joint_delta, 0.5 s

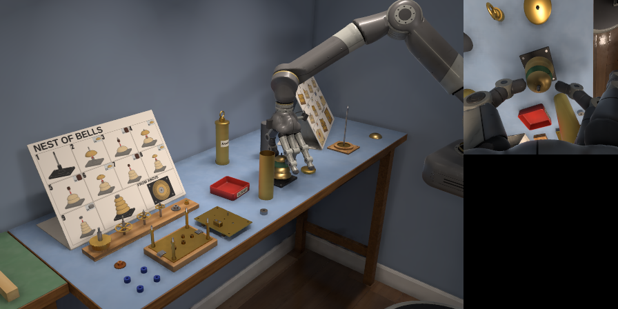R joints -6 44 36 89 -47 67 -134, 578 314 86, 0 0 -100, -97 22 0, 53, tips 0 -39 161, 30 125 157, 0 37 164, -30 122 159. Torso joints 755. Camera -373 1380 701, 69 -61 -39, -66 -75 0

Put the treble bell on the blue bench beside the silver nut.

R500502499502499495504482t500512496i500500500m500488496r500502498
